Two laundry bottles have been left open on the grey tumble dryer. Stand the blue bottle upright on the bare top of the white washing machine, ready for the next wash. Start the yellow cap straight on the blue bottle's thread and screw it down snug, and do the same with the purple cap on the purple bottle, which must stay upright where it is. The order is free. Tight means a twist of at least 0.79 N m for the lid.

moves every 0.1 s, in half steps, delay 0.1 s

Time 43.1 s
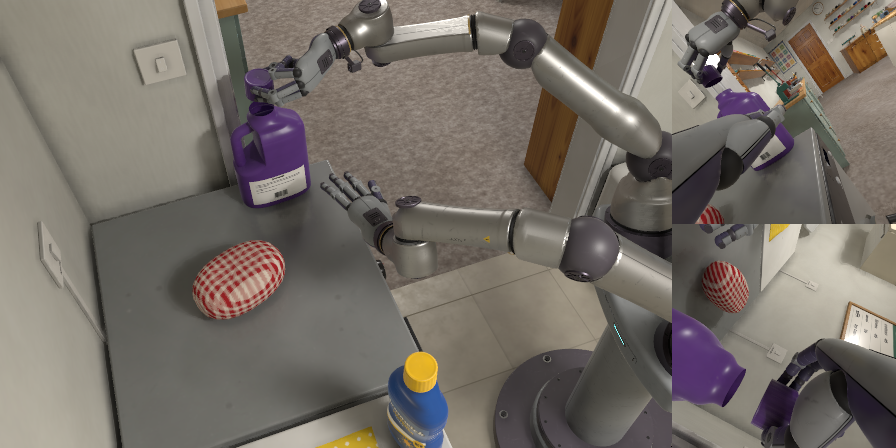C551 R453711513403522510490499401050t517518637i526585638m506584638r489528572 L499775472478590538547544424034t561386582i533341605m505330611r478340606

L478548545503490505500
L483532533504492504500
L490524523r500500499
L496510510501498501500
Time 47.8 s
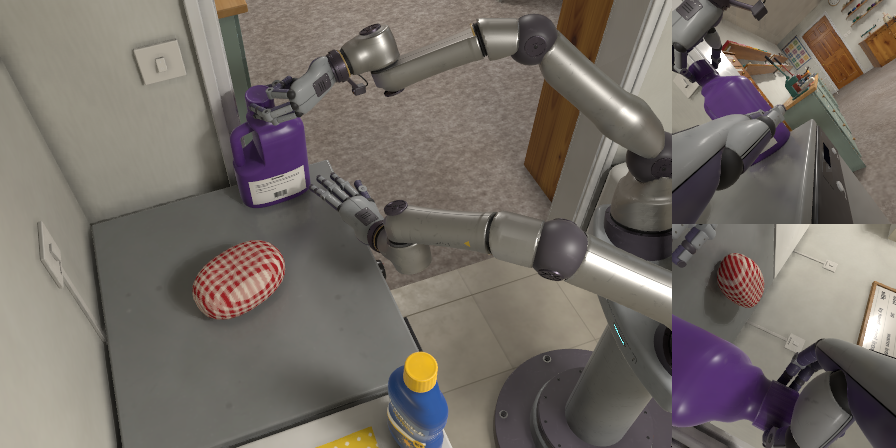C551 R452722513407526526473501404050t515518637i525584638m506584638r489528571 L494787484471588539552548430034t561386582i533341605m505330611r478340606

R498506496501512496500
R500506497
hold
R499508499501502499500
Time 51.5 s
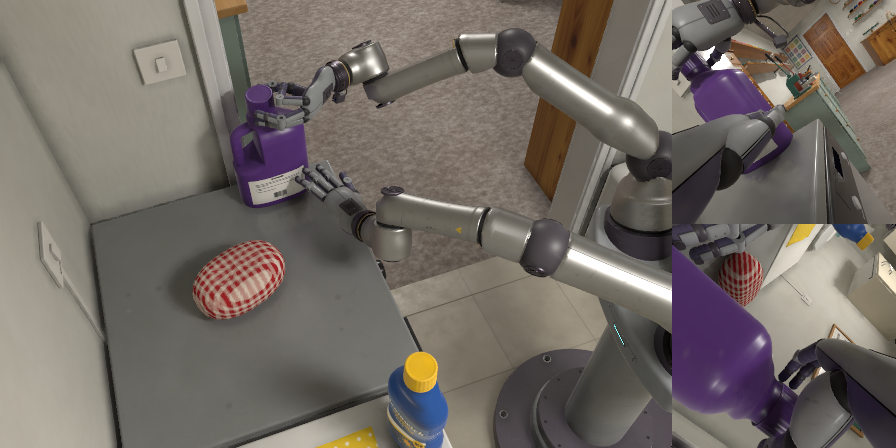C551 R452723513401489496504500400072t517507637i527596638m505596638r489531588 L486788492470587539552549430034t561386582i533341605m506330611r478340606

R499504501498488511500
hold
hold
R499500501t500502500m500499500 Lm500499499
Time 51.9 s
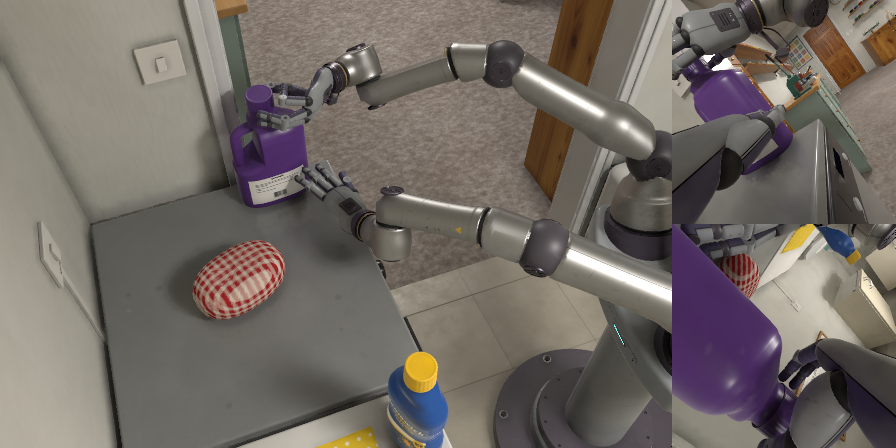C551 R452724513402483489511500401072t517507637i527596638m505596638r489531588 L485788492470587539552549430034t561386582i533341605m505330611r478340606

R499498504t500507500i499494500m500494500
R499498507t500513500i499488500m500488500
Rt500512500i499488500m500488500
Rt500506501i499488500m500487500 Lm500499498
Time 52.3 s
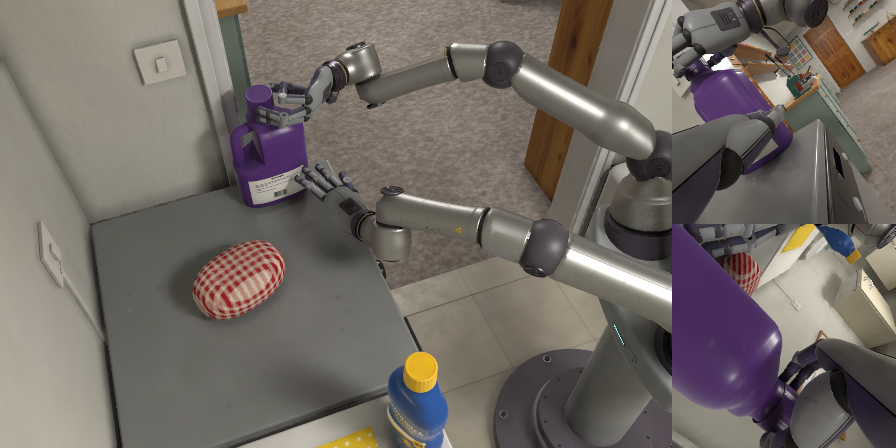C551 R452723514402483489511500401056t516515637i526587638m506587638r489531588 L485788492470587539552549430034t561386582i533341605m505330611r478340606

R499502499500508500500t501505500i500497500m500496499
R499506499500516500500t502523496i499491498m500490496r500499496 Lm500499499
R500508497500524500500t503540489i499484496m500483493r500498495 Lm500500501
R498508496500528500500t504543487i498480495m500479492r500499495 Lm500501501
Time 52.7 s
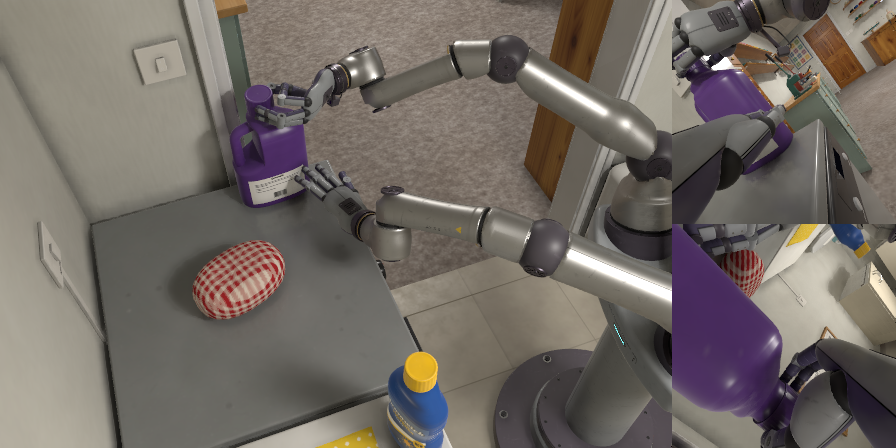C551 R452724514402482497503500400052t516517637i526585638m505585638r489530586 L485788492470587539552549430035t561386582i533341605m506329610r478340606

R500508494501532499500t505544486i498476495m500476492r500499495 Lm500501501
R498508493501534499500r500499495
R498508493500534497500m500476492r500499495
R498508493500536497500r500499495
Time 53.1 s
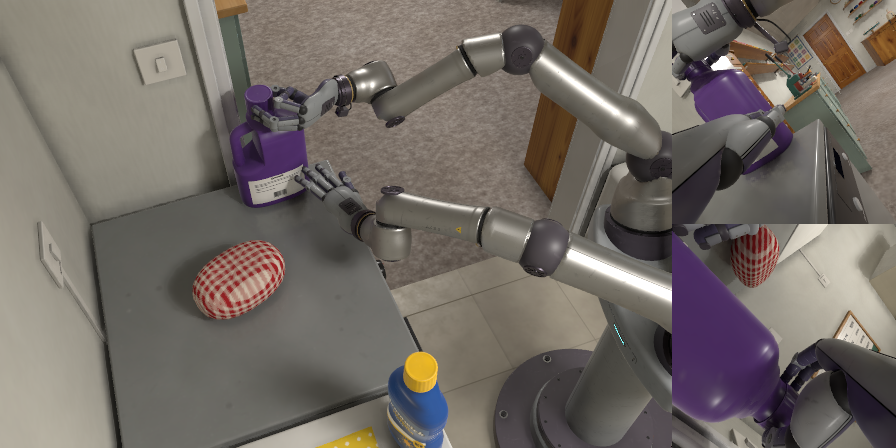C551 R451724513404481519480500402050t516517637i525584638m506585638r489528579 L485788492470587539552549430034t561386582i533341605m505330611r478340606

R497508495500536497500r500499495
R497508495500536497500r500500495
R495508493500536497500
R495508493500536497500r500500496
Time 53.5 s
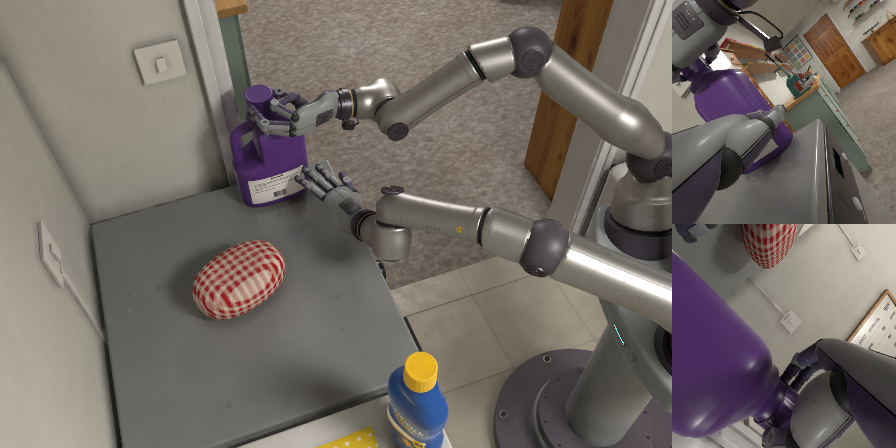C551 R451724513412482544456500410050t516518637i525584638m505585638r489528573 L485788492470587539552549430034t561386582i533341605m505330611r478340606

R494508495500536497500
R494508495499536499500
R494510495499534499500
R496508496500532497500
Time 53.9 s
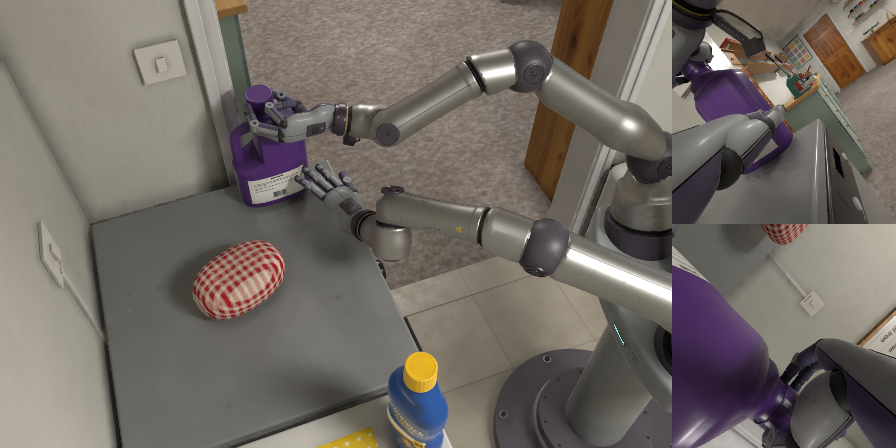C551 R451724513426482565434499425050t516517637i525584638m505585638r489528570 L485788492470587539552549430034t561386582i533341605m506330611r478340606

R496502496500526497500
R496498496500520500500
R499496499500512500500
hold
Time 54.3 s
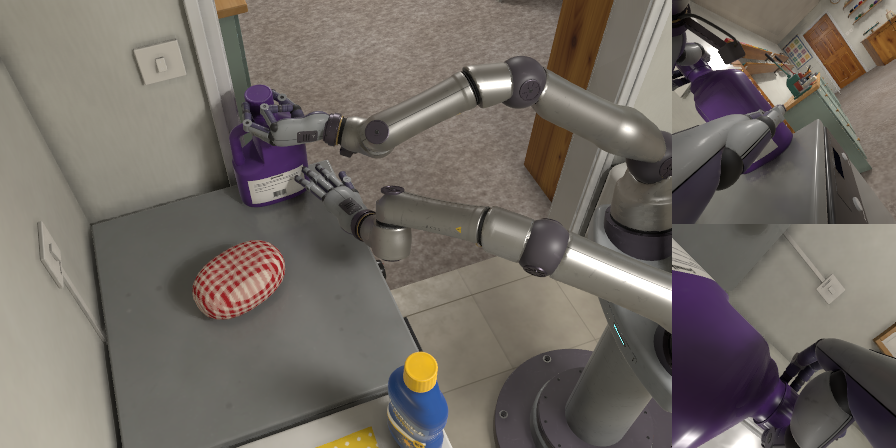C551 R451724513438482576423500437050t516517637i525584638m506584638r489528570 L485788492470587539552549430034t561386582i533341605m506330611r478340606

hold
R500498500
hold
hold
R500496500
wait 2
Rt501523496i499488498m500488497
Rt499500500i500499500m500501500
Rt500499500i500501500
Rt500499500i500502500m500502500
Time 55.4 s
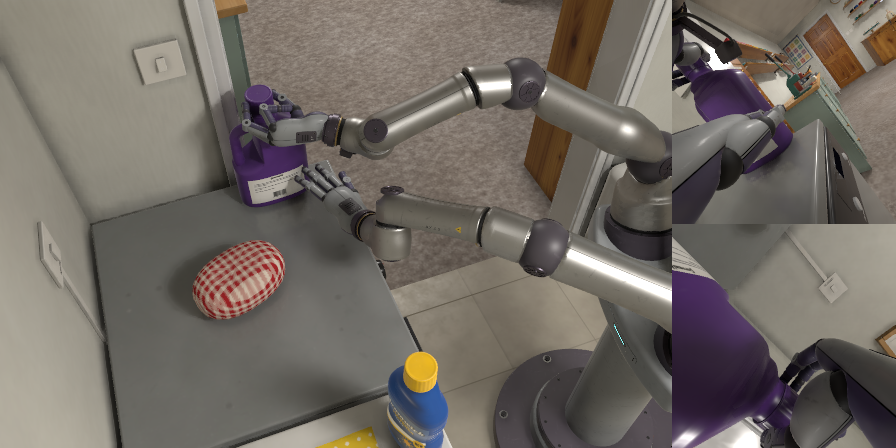C551 R451724513438483577422501437052t517516637i525584638m506585638r489528570 L485788492470587539552549430034t561386582i533341605m506330611r478340606

Rt500499500i500502500m500502500
Rt499498500i500502500m500502500
Rt499492499i501507500m500508500r500500507
Rt499491499i501510500m500511500r500501510
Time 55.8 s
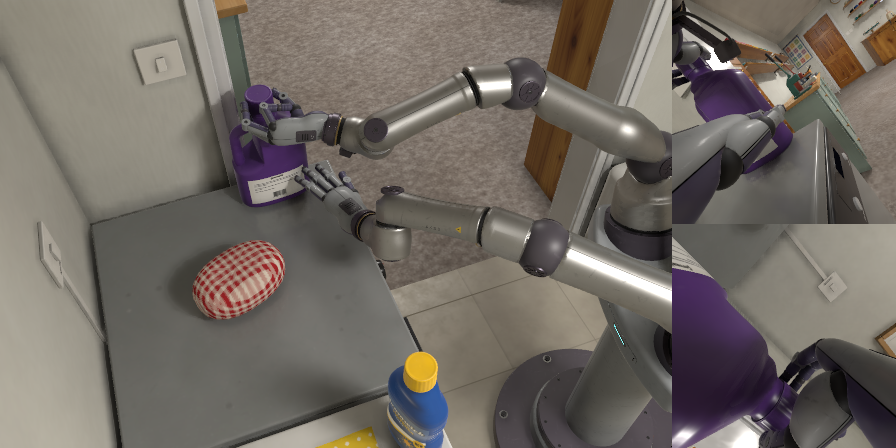C551 R451723513439482577422500438057t517514637i526587638m505588638r489528570 L485788492470587539552549430034t561386582i533341605m506330611r478340606

Rt500494500i501507500m500507500r500503512
Rt500499500m500502500r500502510
R500502500500496500500r500502508
R501500501500488500500
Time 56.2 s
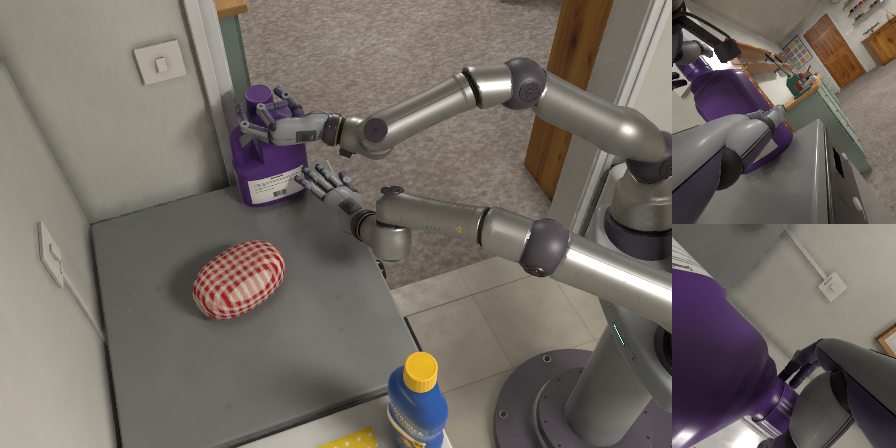C551 R451723513439482577422500438074t517506637i527596638m506597638r489530583 L485788492470587539552549430034t561386582i533341605m505330611r478340606

R503498503500480500500
R503498505500474500500r500500501
R505498507500470500500
R505498507500468500500
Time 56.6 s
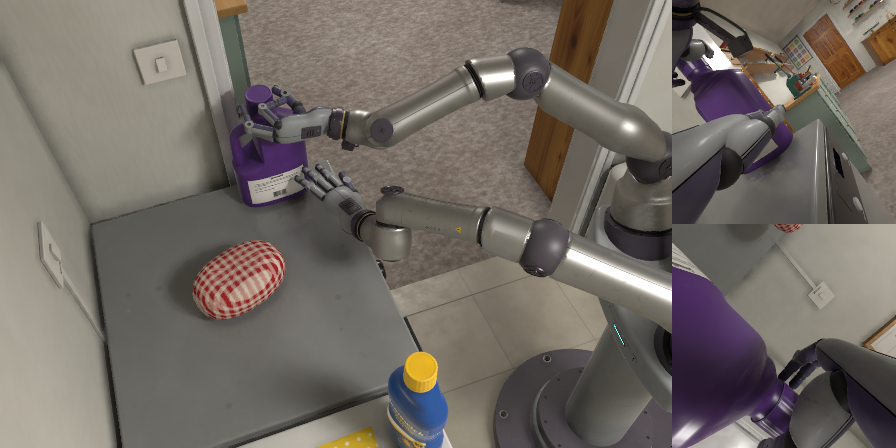C551 R451723513429482568431500428073t516507637i527596638m506596638r489531588 L485788492470587539552549430034t561386582i533341605m505330611r478340606

R503498505500466500500
R503498505500466500500
R503498505500466500500
R503500505501464501500
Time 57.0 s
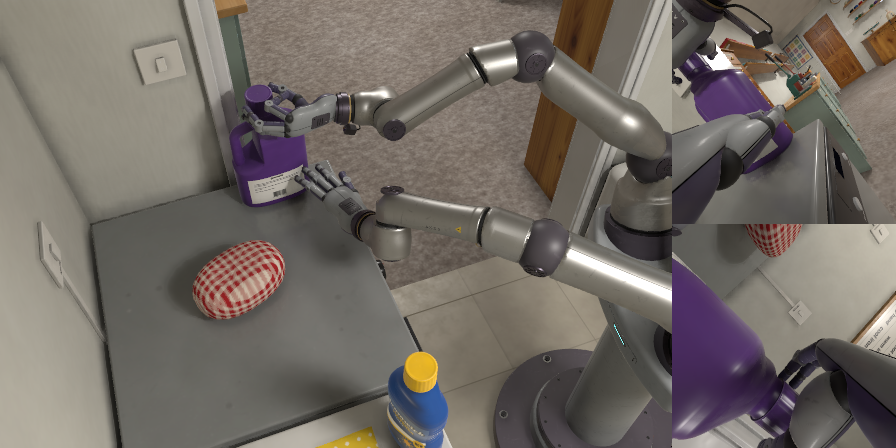C551 R451723513416483551448500415073t516507637i527596638m505596638r489530588 L485788492470587539552549430034t561386582i533341605m505330611r478340606

R503500505501466501500
R502498507499466501500
R500498508499464501500
R500500506501464501500
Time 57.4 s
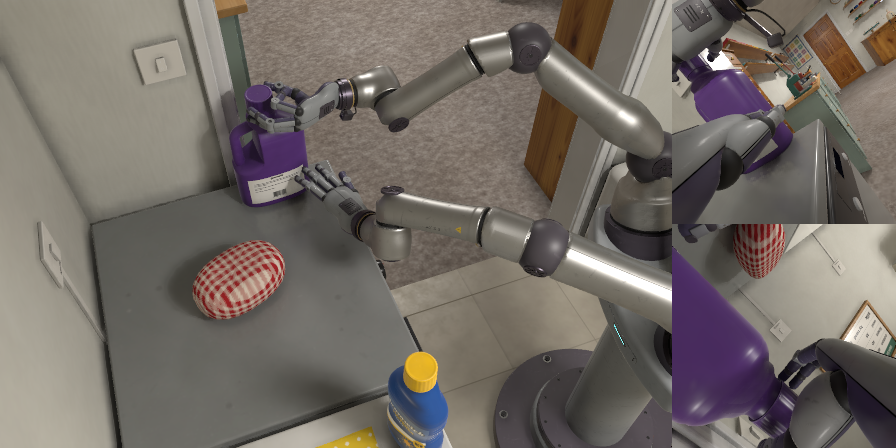C551 R451722513405483525474500403073t516507637i527596638m506596638r489530588 L485788492470587539552549430034t561386582i533341605m505330611r478340606

R500500506501466501500
R500500508499468501500
R499502507499470501500
R500502506501474501500
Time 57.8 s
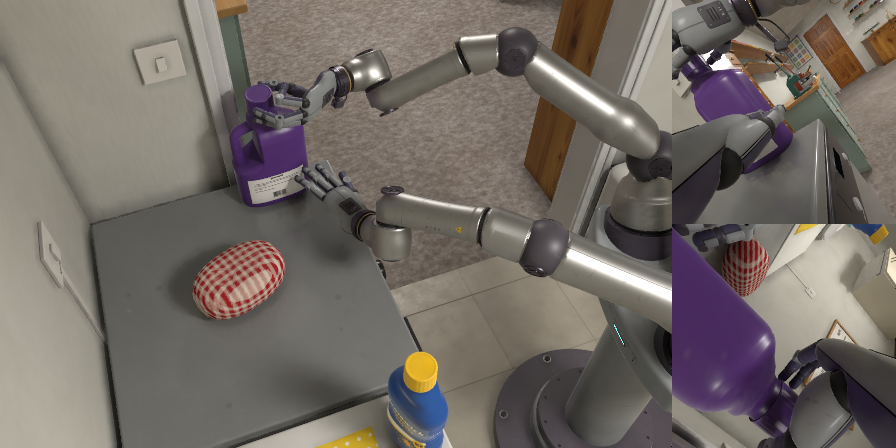C551 R452722513401483501499500400073t516507637i527596638m506596638r489530588 L485788492470587539552549430034t561386582i533341605m505330611r478340606

R500502503501482501500
hold
hold
R500498500
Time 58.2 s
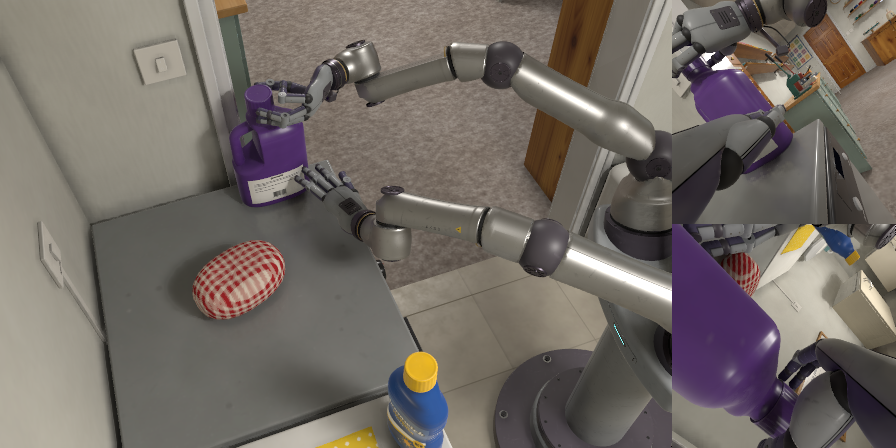C551 R452723514402483488512500401073t517507637i527596638m506596638r489530588 L485788492470587539552549430034t561386582i533341605m506330611r478340606

hold
Rt500506500i500496500m500494500
R501502499497500500500t500512500i499490500m500489500
R500502497t500512500i499490500m500488500
Rt500506500i499489499m500488499
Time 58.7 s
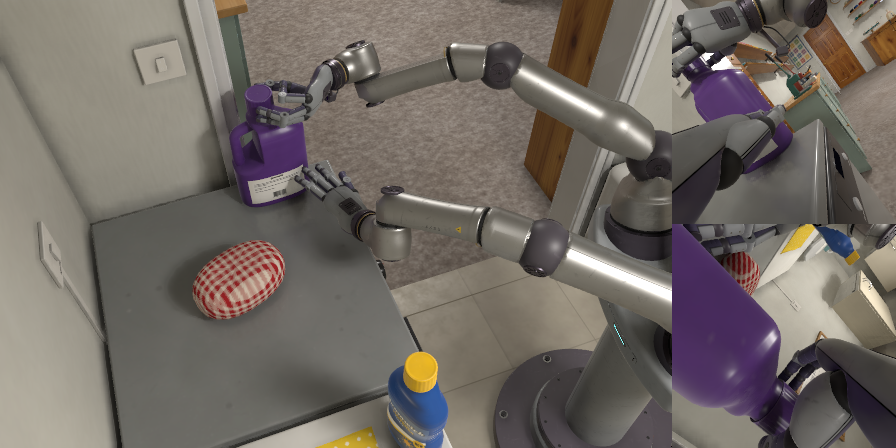C551 R452723513402482488512500401062t517512637i526591638m505590638r489530588 L485788492470587539552549430034t561386582i533341605m505330611r478340606

R500502497500504500500t500497500i499488500m500487500
R500506497500512500500t501500500i500499500m500499500
R499508499500520500500t501519498i500495499m500494498r500499498
R497510497500526500500t503538493i499489497m500488495r500498495
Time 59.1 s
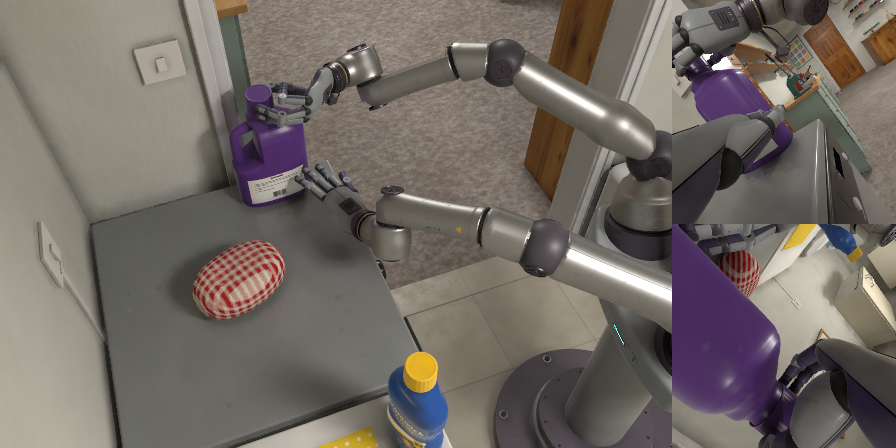C551 R452723513402482492508499400055t516510637i525581638m506581639r489530588 L485788492470587539552549430034t561386582i533341605m505330611r478340606

R498508493501532499500t504545488i498480495m500479492
R498508493500534497500m500478492r500499495
R497508492500534497500t505545486i498477494m500475491r500499495
R497508492500534497500r500499495
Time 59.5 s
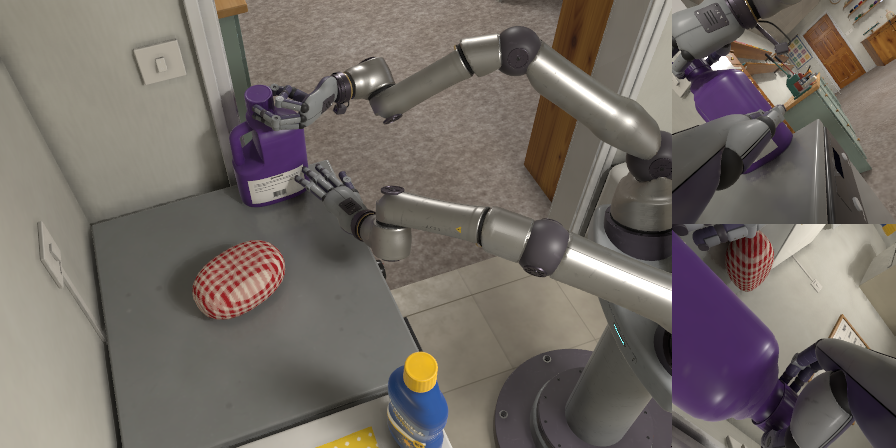C551 R451724513403481513487499401051t516515637i525582638m505583638r489529583 L485788492470587539552549430034t561386582i533341605m505330611r478340606

R498508493500536497500r500499495
R497508495500536497500r500499495
R495508493500536497500r500499495
R495508493500536497500
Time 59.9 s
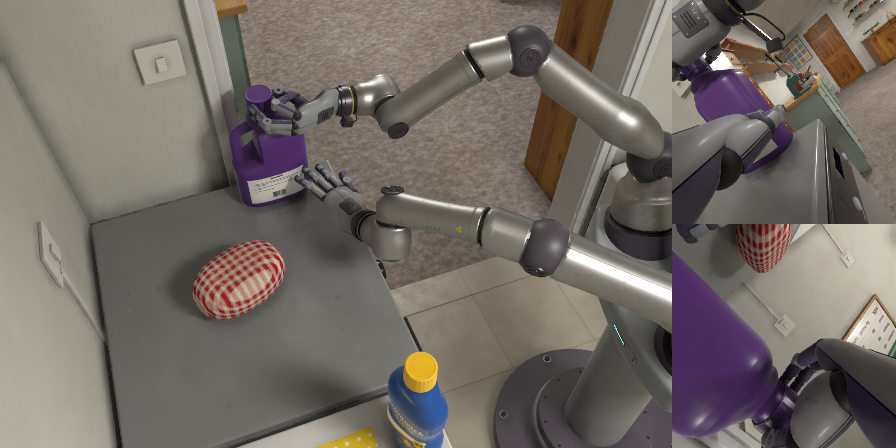C551 R451724513409481537462499407050t516516637i525582638m505583638r489527576 L485788492470587539552549430034t561386582i533341605m506330611r478340606

R495508493500536497500r500500497
R497508495500534497500
R497510495499534499500r500501498
R495508493499534499500
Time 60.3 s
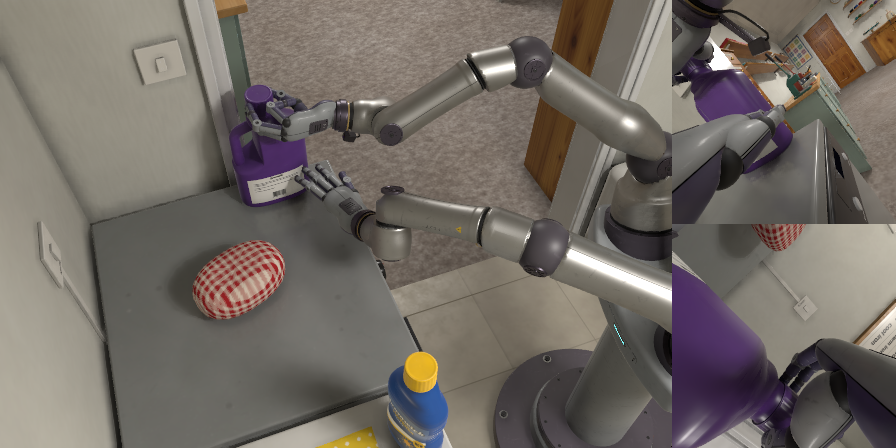C551 R451724513421481559440499420050t516516637i525582638m505583638r489527572 L485788492470587539552549430034t561386582i533341605m506330611r478340606

R497506495500530497500
R497500497500524497500
R497496497499516499500
hold
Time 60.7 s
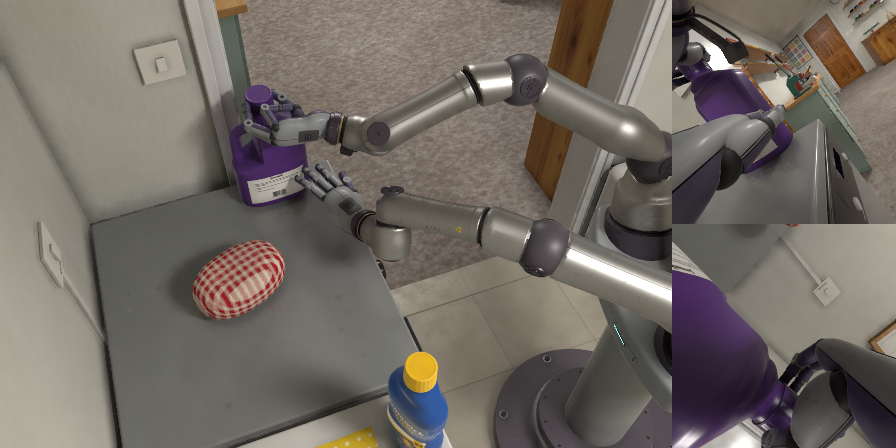C551 R450724513436482575424500435050t516516637i525582638m505583638r489528571 L485788492470587539552549430034t561386582i533341605m505330611r478340606

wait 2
Rt502524496i499488498m500488496
Rt499500500i500501500m500501500
Rt500499500
Rt500499500i500502500m500502500 Lm500499499
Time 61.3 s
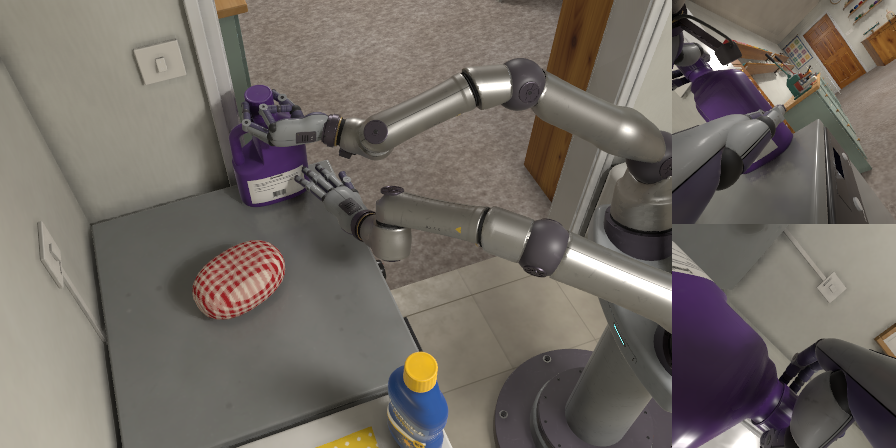C551 R450724512438482577422500437052t516514637i525583638m506584638r489528571 L485788492470587539552549430034t561386582i533341605m506330611r478340606

Rt500499500i500502500m500502500
Rt500498500i500502500m500502500
Rt500494499i501507500m500507500r500500507 Lm500499498
Rt500492500i501511500m500511500r500501510 Lm500498498
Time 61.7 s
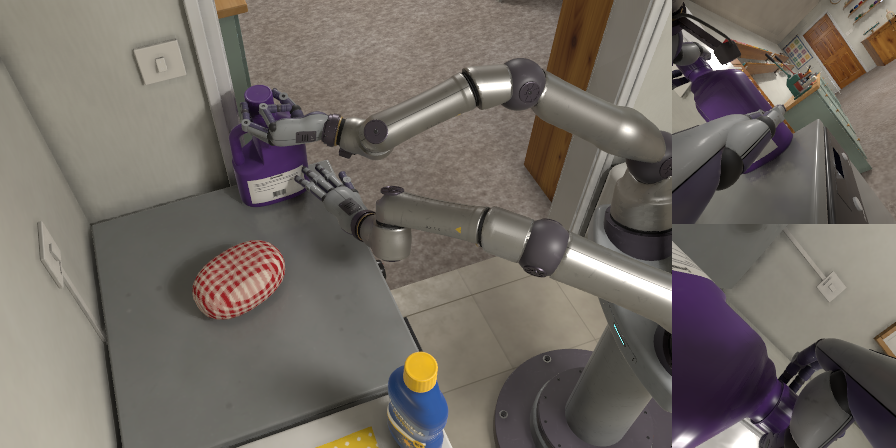C551 R450723512438482577422499437058t517512637i526586638m506587638r489528571 L485788492470587539552549430034t561386582i533341605m506330611r478340606

Rt500495500i501508500m500508500r500502510 Lm500499499
Rt500499500r500502510
Rr500502507 Lm500498497
Rr500501505 Lm500499498
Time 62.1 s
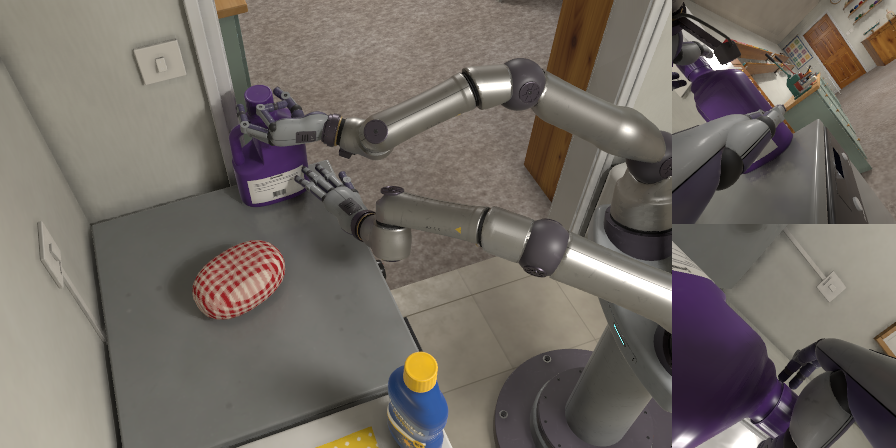C551 R450723512438482577422499437073t517506637i527595638m505596638r489529583 L485788492470587539552549430034t561386582i533341605m505329610r478340606

R503500500500496500500t500501500
R503500500500488500500 Lm500501500
R502498504500480500500
R503498505500474500500 Lm500501501
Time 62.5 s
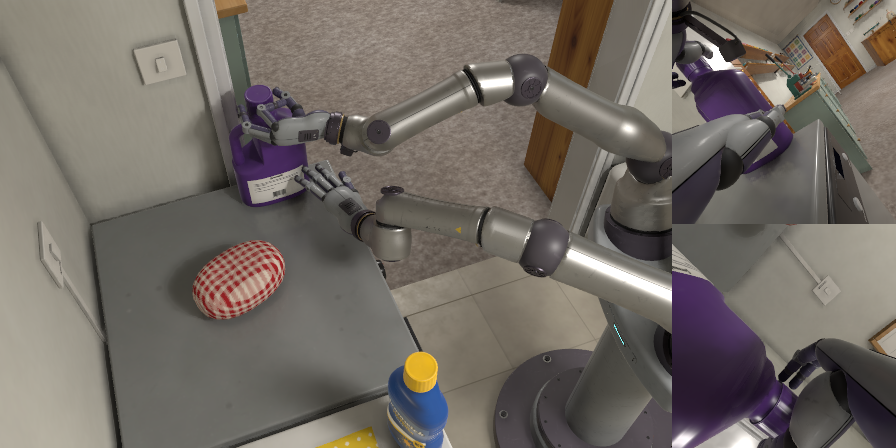C551 R451723512434482573426499432072t517507637i527595638m506596638r489530588 L485788492470587539552549430034t561386582i533341605m506329609r478340606

R505498507500470500500 Lm500501501
R503498505500468500500 Lm500501502
R503500505500468500500 Lm500500501
R503500505500468500500
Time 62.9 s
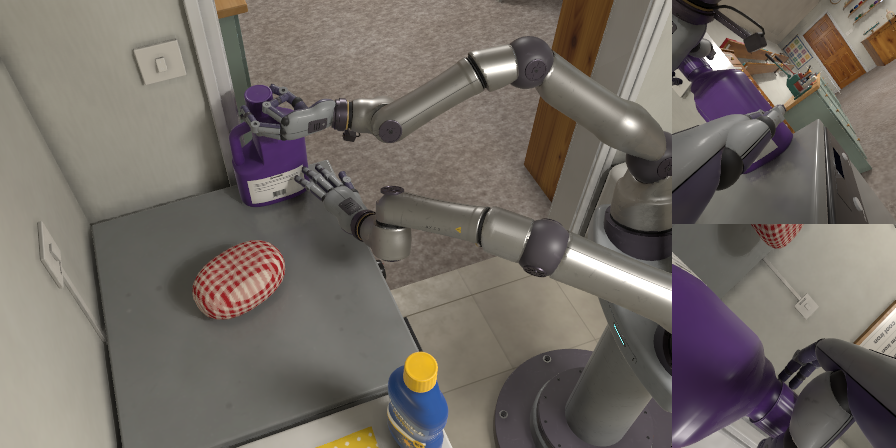C551 R451723513419483556443499418072t517507637i527595638m506596638r489530588 L485788492470587539552549430034t561386582i533341605m506331611r478340606

R503498505501466501500
R503498505501464501500
R503500505500464500500
R502500507500466500500
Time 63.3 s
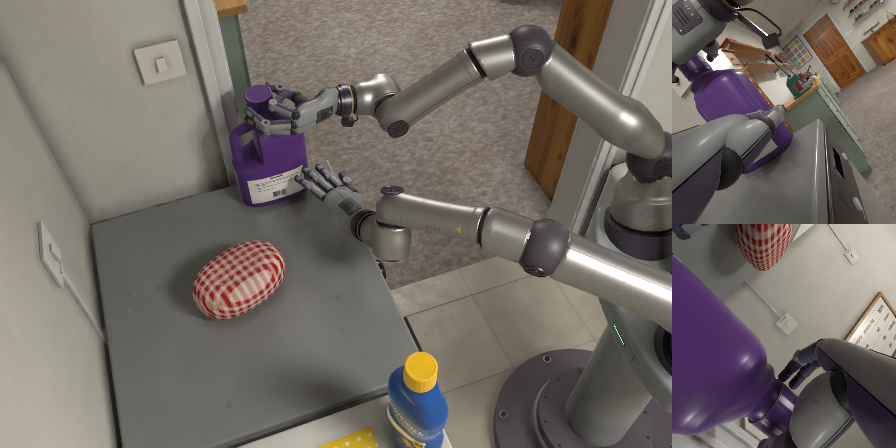C551 R451723513408482534466500406072t517507637i527596638m505596638r489530588 L485788492470587539552549430034t561386582i533341605m505330611r478340606

R502498507499466501500
R499500507500464503500
R499500507500464503500
R500502508500466500500
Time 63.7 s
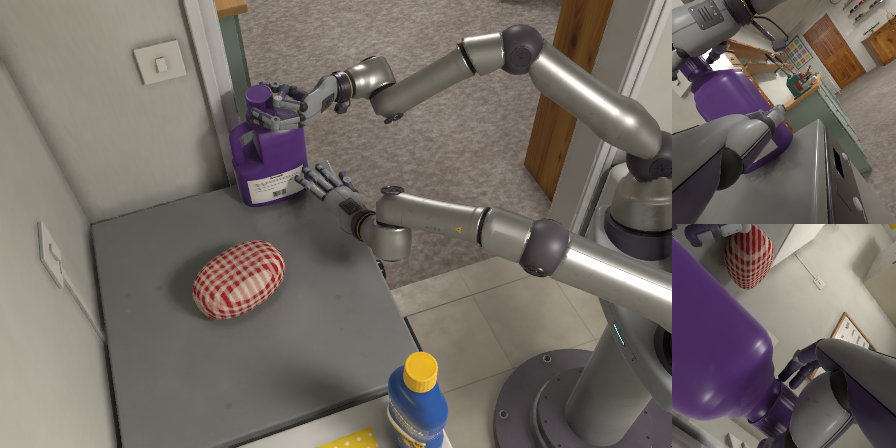C551 R451723513402482510490499400072t517507637i527596638m506596638r489530588 L485788492470587539552549430034t561386582i533341605m506330611r478340606

R502500507500472500500
R500502506501476501500
R500502503500482503500
R499502501
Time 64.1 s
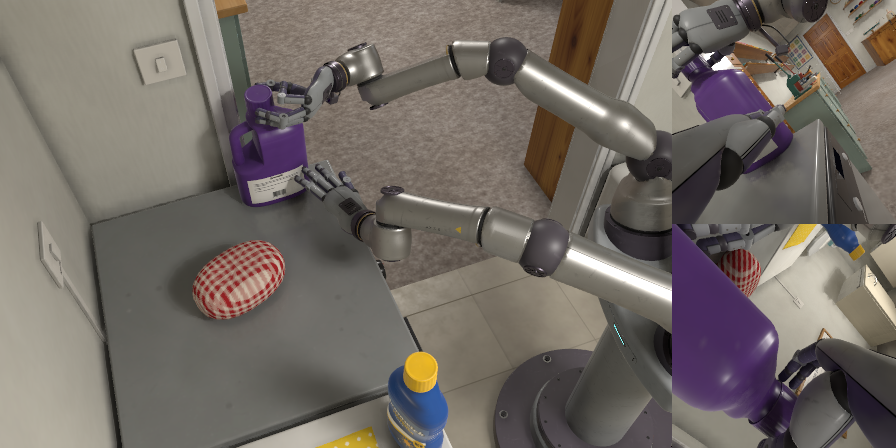C551 R452723513402483490510500401072t517507637i527596638m505596638r489530588 L485788492470587539552549430034t561386582i533341605m506330611r478340606

hold
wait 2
R501498501t500506500i500495500m500494500
Rt500511500i499489500m500489500 Lm500500499
R501500501t500512500i499488500m500488500
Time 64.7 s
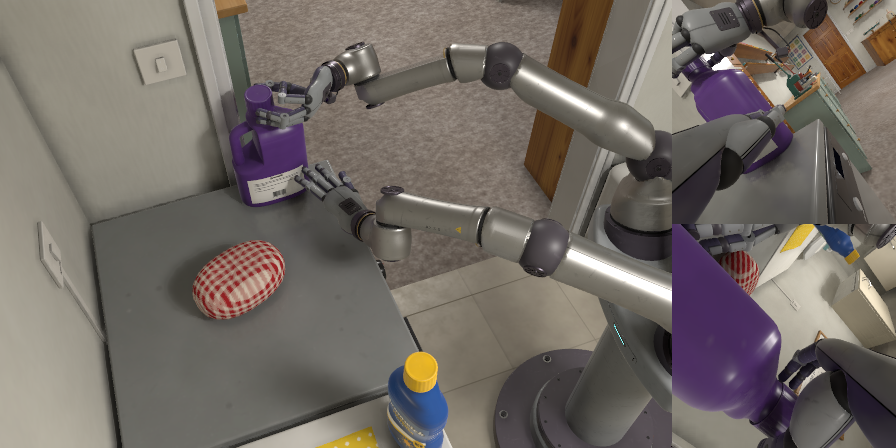C551 R452723513402482488512499401070t517508637i526594638m505595638r489530588 L485788492470587539552549430034t561386582i533341605m505330611r478340606

R500502500500502500500t500499500i499488500m500487500
R501504496500508500500i499488500m500487500 Lm500501502
R500508494500516500500t501509499i500497499m500497498 Lm500500501
R499510499500524500500t502530495i500494498m500494496r500499496
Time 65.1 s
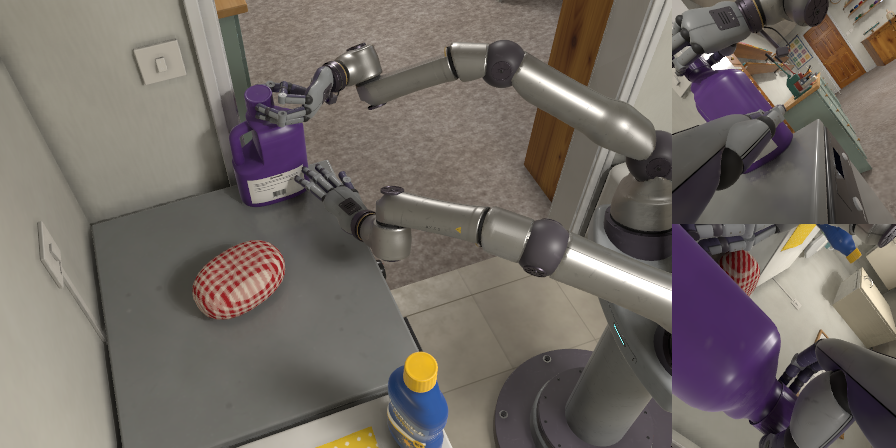C551 R452723513402482490511499401055t516511637i525583638m505582639r489530588 L485788492470587539552549430034t561386582i533341605m506330610r478340606

R499510499501530499500t504546489i499486496m500486493r500498495 Lm500499499
R500510494500532497500t505545488i498480495m500480493r500499495
R500510492500534497500t505544487i498476494m500476492r500499495
R500510492500534497500r500499495
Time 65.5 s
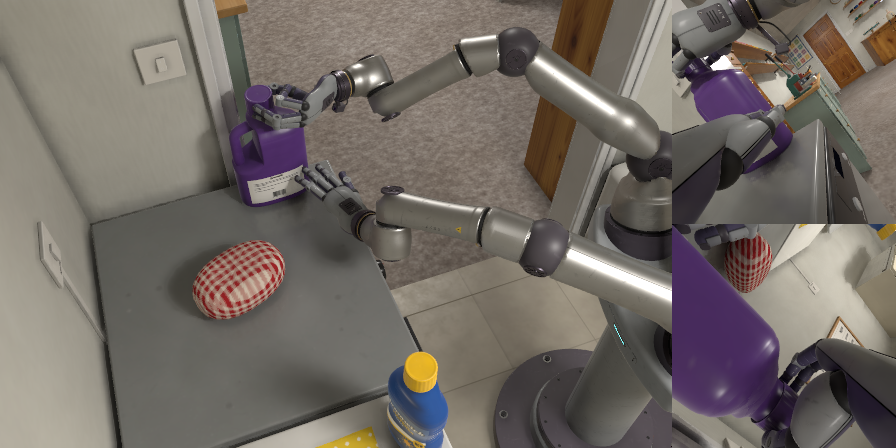C551 R451723513402481511489499401051t515516637i525583638m505583638r489529583 L485788492470587539552549430034t561386582i533341605m506330611r478340606

R498508493500536497500r500499495
R498508493500536497500t506545486r500499495
R497510492500534497500r500499495
R497510492500534497500r500500495
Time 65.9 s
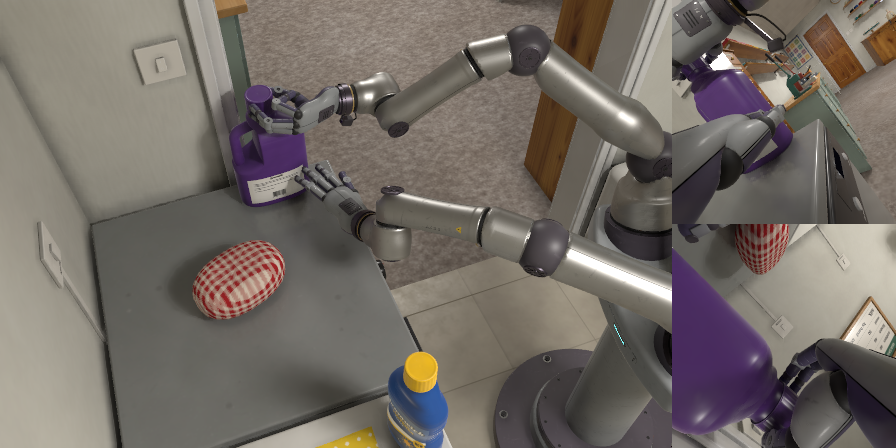C551 R451723513408481535465499406051t515516637i525583638m505583638r489528577 L485788492470587539552549430034t561386582i533341605m506330611r478340606

R497510495500536497500
R497510495500536497500r500501497
R495510493500534497500
R495510493500534497500
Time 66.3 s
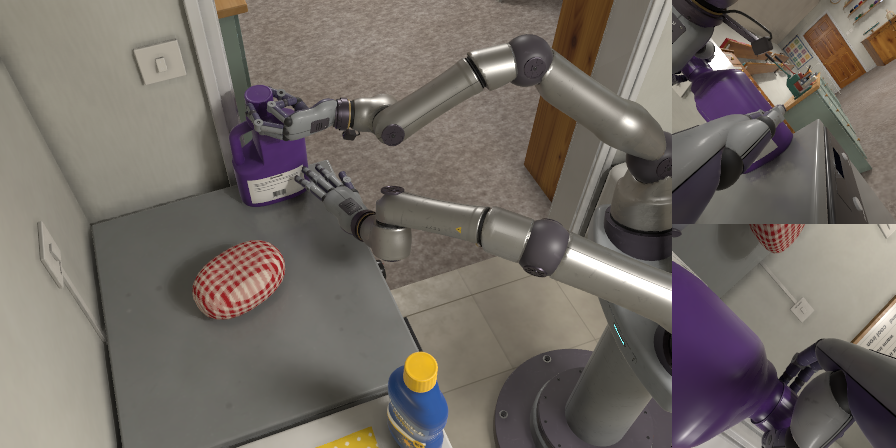C551 R451724513418481554445499417050t515516637i525583638m506583638r489528572 L485788492470587539552549430034t561386582i533341605m506330611r478340606

R497508495498532496500
R497502495497526497500
R497498497499520499500
R499496499499512499500
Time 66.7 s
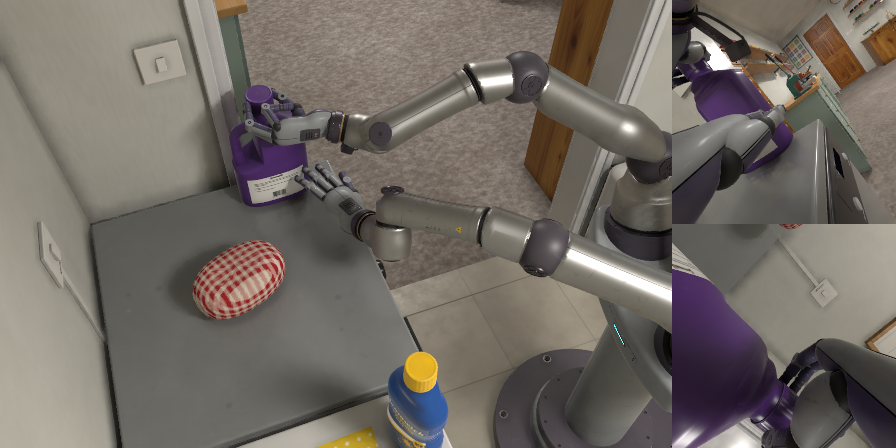C551 R451724513434482573426499433050t516516637i525583638m505583638r489528571 L485788492470587539552549430034t561386582i533341605m506330611r478340606

hold
R500498500500502500500
hold
hold
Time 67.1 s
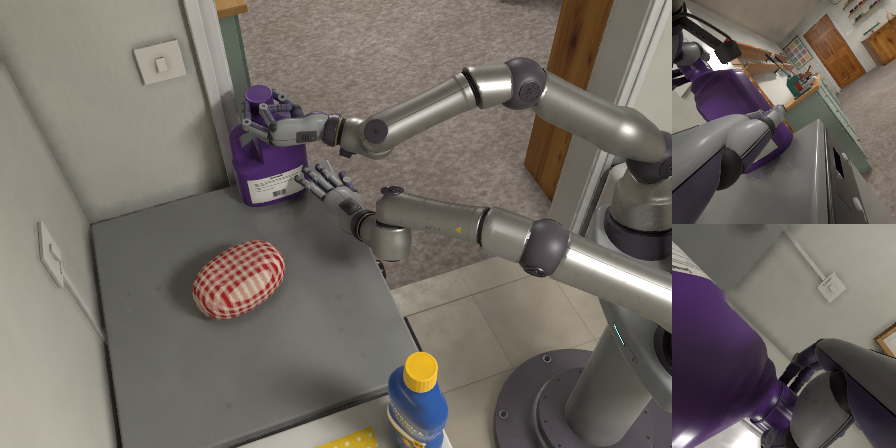C551 R451723512438482577422500437050t516516637i525583638m505583638r489528571 L485788492470587539552549430034t561386582i533341605m506330611r478340606

Rt503534492i499482496m500483494
Rt501512499i500494499m500494499 Lm500500499
Rt500499500i500501500m500501500
Rt500499500i500501500m500501500
Rt500499500i500502500m500502500
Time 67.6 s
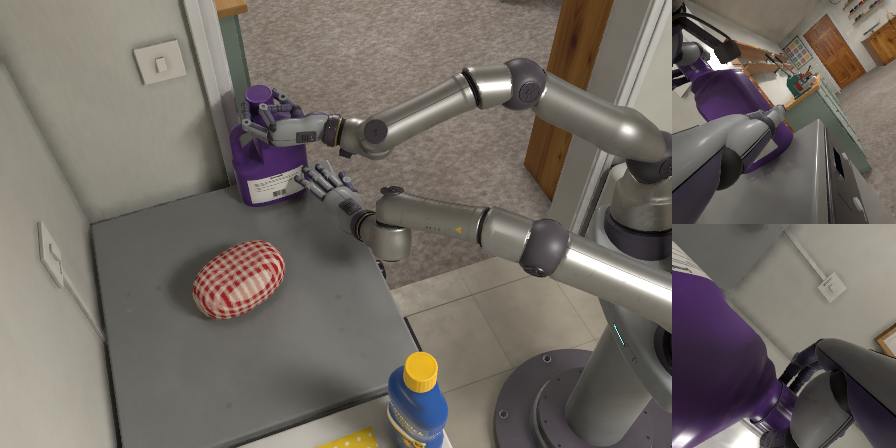C551 R450723512438482577422500437054t517513637i526585638m506584638r489528571 L485788492470587539552549430034t561386582i533341605m505330610r478340606

Rt500499500i500502500m500502500 Lm500500501
Rt500495499i500505500m500505500r500500503
Rt500493500i501510500m500511500r500501509
Rt500494500r500501512
